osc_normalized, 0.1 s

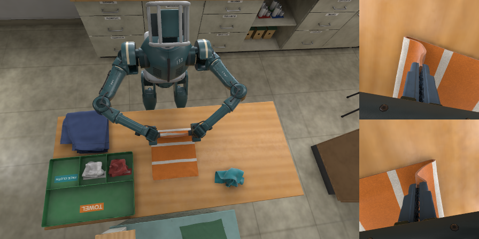R 436 -122 105, -28 0 -96, -96 0 28, 4. L 439 138 103, -28 0 -96, 96 0 -28, 3. Base. Camera 828 -96 1323, -37 12 -92, 12 99 8

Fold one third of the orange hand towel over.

[0.057, 0.001, -0.044, 0.004, 0.022, -0.001, 1.00, 0.059, 0.003, -0.042, 0.002, 0.027, 0.000, 0.90, 0.000, 0.000, 0.000]
